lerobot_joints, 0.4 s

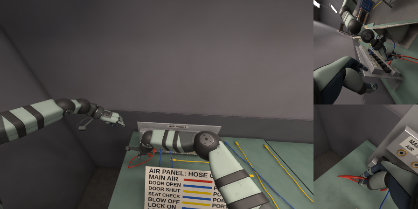R joints 96 -10 67 74 52 5 0, 467 156 962, -34 26 -90, 94 8 -33, 0, tips 13 35 105, 20 42 106, 5 39 106, -8 35 50. L joints 141 55 30 94 19 -48 -122, 523 265 1163, 31 -13 -94, 0 99 -14, 26, tips 13 -13 104, 13 -66 106, 5 -37 62, -8 -34 55. Torso joints 845. Base. Camera 143 13 1595, 81 9 -58, 11 -99 0
{"right_j1.pos": 95.6, "right_j2.pos": -10.5, "right_j3.pos": 66.9, "right_j4.pos": 74.2, "right_j5.pos": 51.8, "right_j6.pos": 5.0, "right_j7.pos": 0.2, "right_grip.pos": 0, "right_thumb_x.pos": 13.0, "right_thumb_y.pos": 35.1, "right_thumb_z.pos": 104.8, "right_index_x.pos": 20.1, "right_index_y.pos": 42.1, "right_index_z.pos": 105.5, "right_middle_x.pos": 4.9, "right_middle_y.pos": 39.4, "right_middle_z.pos": 106.0, "right_ring_x.pos": -8.3, "right_ring_y.pos": 35.0, "right_ring_z.pos": 49.5, "left_j1.pos": 141.3, "left_j2.pos": 54.8, "left_j3.pos": 29.9, "left_j4.pos": 93.8, "left_j5.pos": 19.0, "left_j6.pos": -48.0, "left_j7.pos": -121.9, "left_grip.pos": 32, "left_thumb_x.pos": 12.6, "left_thumb_y.pos": -13.1, "left_thumb_z.pos": 104.4, "left_index_x.pos": 12.6, "left_index_y.pos": -65.7, "left_index_z.pos": 105.6, "left_middle_x.pos": 5.4, "left_middle_y.pos": -36.9, "left_middle_z.pos": 62.3, "left_ring_x.pos": -8.4, "left_ring_y.pos": -33.7, "left_ring_z.pos": 55.2, "t1.pos": 845.1, "forward.pos": 0.0, "left.pos": 0.0, "turn_left.pos": 0.0}

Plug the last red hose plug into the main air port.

{"right_j1.pos": 100.0, "right_j2.pos": -11.7, "right_j3.pos": 65.6, "right_j4.pos": 74.1, "right_j5.pos": 50.0, "right_j6.pos": 0.8, "right_j7.pos": -9.4, "right_grip.pos": 0, "right_thumb_x.pos": 12.9, "right_thumb_y.pos": 41.9, "right_thumb_z.pos": 102.7, "right_index_x.pos": 19.0, "right_index_y.pos": 39.7, "right_index_z.pos": 104.6, "right_middle_x.pos": 4.6, "right_middle_y.pos": 35.4, "right_middle_z.pos": 104.0, "right_ring_x.pos": -8.3, "right_ring_y.pos": 35.1, "right_ring_z.pos": 49.5, "left_j1.pos": 141.3, "left_j2.pos": 54.8, "left_j3.pos": 29.9, "left_j4.pos": 93.8, "left_j5.pos": 19.0, "left_j6.pos": -48.0, "left_j7.pos": -121.9, "left_grip.pos": 32, "left_thumb_x.pos": 12.6, "left_thumb_y.pos": -12.9, "left_thumb_z.pos": 104.6, "left_index_x.pos": 12.6, "left_index_y.pos": -65.8, "left_index_z.pos": 105.3, "left_middle_x.pos": 5.4, "left_middle_y.pos": -36.3, "left_middle_z.pos": 61.7, "left_ring_x.pos": -8.4, "left_ring_y.pos": -33.8, "left_ring_z.pos": 54.8, "t1.pos": 845.1, "forward.pos": -0.1, "left.pos": 0.0, "turn_left.pos": 0.0}
